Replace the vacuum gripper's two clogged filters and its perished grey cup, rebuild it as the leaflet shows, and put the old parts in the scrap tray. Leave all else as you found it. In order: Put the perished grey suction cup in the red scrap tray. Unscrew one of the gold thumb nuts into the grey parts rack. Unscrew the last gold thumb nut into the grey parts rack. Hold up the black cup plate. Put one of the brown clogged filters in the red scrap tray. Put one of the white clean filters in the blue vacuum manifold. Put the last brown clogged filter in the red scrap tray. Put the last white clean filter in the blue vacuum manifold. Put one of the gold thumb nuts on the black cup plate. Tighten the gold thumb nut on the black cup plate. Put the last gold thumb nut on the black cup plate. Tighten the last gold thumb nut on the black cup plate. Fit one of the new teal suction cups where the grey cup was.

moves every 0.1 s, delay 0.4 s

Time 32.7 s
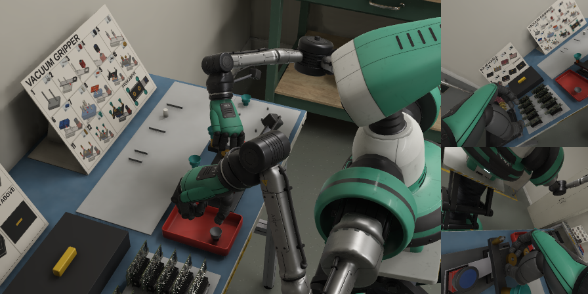C542 R510766544484599495532500405023t517528624i524566625m506567625r491540562l479540556e571741616 L499705436499600500593501464034t515477624i524429625m507429625r490460566l479461560e546728388

R500499498500534502500t498503501i500497501m501495500e498497498
Ri500496500
Rt500502499i500499499m500499499
R500500501500497500500t501509497i500497499m500497498r500501498l500501498
R500499501500481500500t502515495i499495498m499493497r500500497l501500497
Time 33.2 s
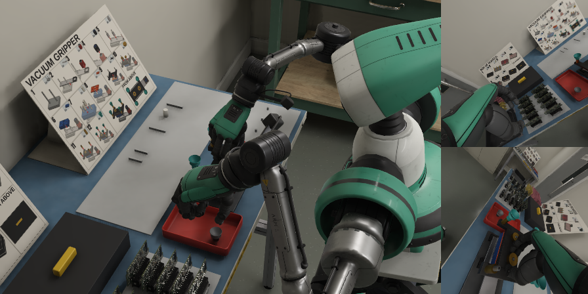C542 R510766544488599511437501423026t517527624i524568625m506568625r490540563l479539557e581735623 L500705436499600500593501464034t515477624i524429625m507429625r490460566l479461560e546728388

R500499502500461500500t502517495i499493498m499492497l501500497
R500499502500449500500i499492498m500492497r500500497l501501497
R500499502499446500500t500515496r500500497l501501497
R499499501499444500500t499514496r500500497
R499499501499442500500r500501497l500500498
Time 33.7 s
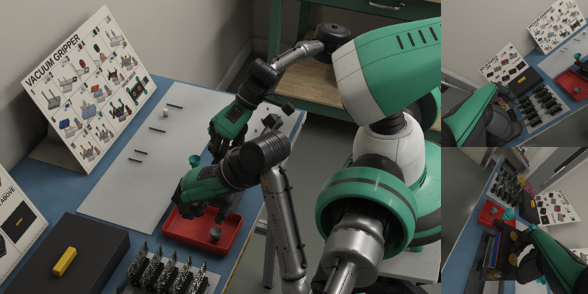C542 R510766544487599511437500423021t516530624i524566625m506566625r490540564l479539558e582736623 L499706436499600500593501464034t515477624i524429625m507429625r490460566l479461560e546728388

R499499501499455500500t500507498i499496499m500496499r500500499l500500499e470500478
R499499500500479500500t500501500i500501500m499500500r500500502l500500501
R500499499501508501500t500499500m500501500r500500502
R502499499502536500500t499499500i500502500m500502500
R502500499501552500500t500499500i500502500m500503500
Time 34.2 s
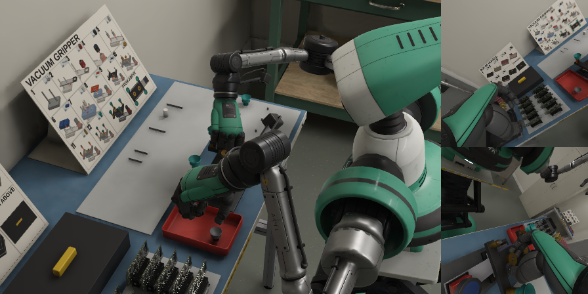C542 R510766544484599494531500405020t516530624i524565625m506565625r490540560l479540554e571742616 L499705437499600500593501464034t515477624i524429625m507429625r490460566l479461560e546728388

R502500498500557500500t501498500i500503500m500503500e532489522
R501500498500556500500i500501500
R501499498500554500500t499497500r500500502l500500502
R500499498500548501500t498504500i500497500m500497500r500500505l500499505
R500499498500528502500i500496500m500495500e497499498
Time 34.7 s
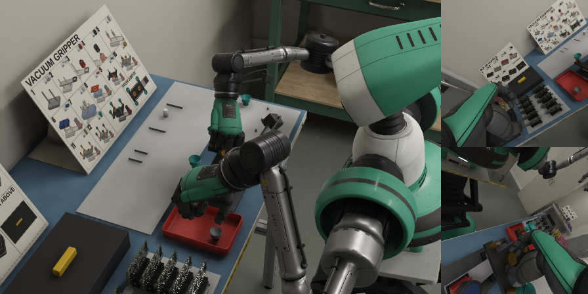C542 R510766544483599500505501400025t516528624i524568625m506567625r490540561l479540555e576741619 L500705436499600500593501464034t515477624i524429625m507429625r490460566l479461560e546728388

R500499499i500496500
R500500501500500500500t500501500i499500500m500500499
R500500501500493500500t501507498i499498500m500497499r500500499l501500499
R500500501500475500500t501514496i499495499m500494498r500500497l501500497
R500500502500457500500t501516495i499493498m500492497
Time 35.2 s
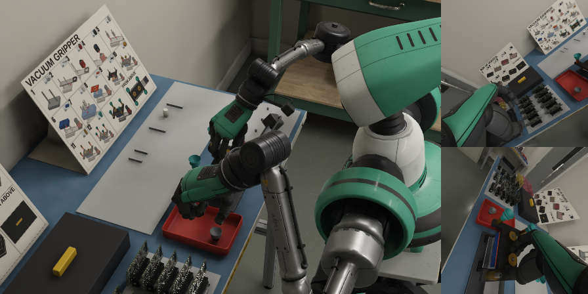C542 R510766543488599512428500430023t515528625i524567625m506567625r490540566l478539559e581736623 L500705436499600500593501464034t515477624i524429625m507429625r490460566l479461560e546728388

R499500502500447500500r500500497l501500497
R499500502499444500500t500515495i499492498m500491497r500500497l501500497
R499499501499443500500r500500497
R498499501499444500500t499513496i499494498m500493498l500500498e465502475
R499499500499461500500t500505499i500498499m500497499r500500501l500500501
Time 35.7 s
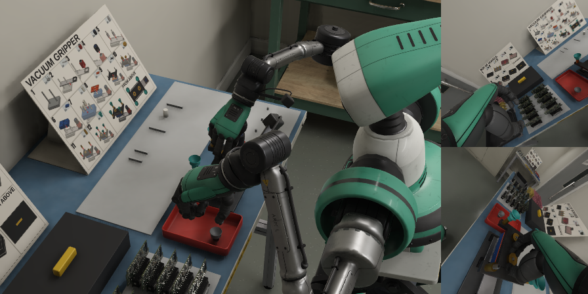C542 R510766544485599508455501410019t516531624i523565625m506566625r490540564l479539558e581738623 L500705436499600500593501464034t515477624i524429625m507429625r490460566l479461560e546728388

Rt499500500i500501500m500501500
Rt499499500i500501500
Rt499499500i500502500m500502500
Rt499498500i500503500m500503500
hold
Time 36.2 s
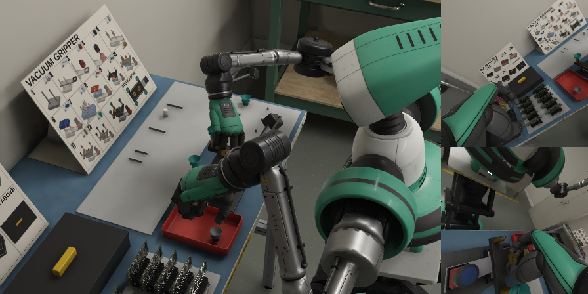C542 R510766544485598491546499411020t517531624i523565625m507565625r490540561l479539555e568742613 L499705436499600500593501464034t515477624i524429625m507429625r490460566l479461560e546728388

Rt499498500i500501500m500501500
hold
R500500500501509500500
R500500500501531500500t500499500r500500501l500500501
R501500500501550500500t499498500i500501500r500500502l500500502
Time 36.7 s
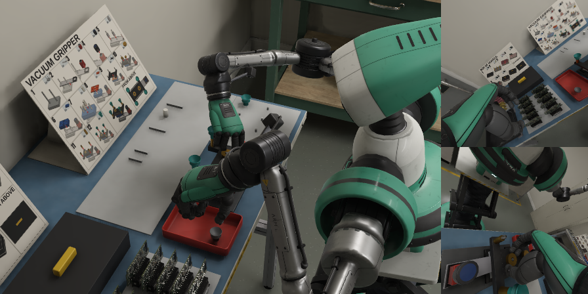C542 R510766544485598491548500412026t517527624i524569625m507569625r490540562l479539556e568741613 L500705436499600500593501464034t515477624i524429625m507429625r490460566l479461560e546728388

R502499499500556500500m500501500e533491523
R502499498500556501500r500500502l500500502
R501499497500554501500
R500499497499550501500t499502500i500499500m500498500r500501502l500500502
R499499499499532501500t499505500i500496500m500495500
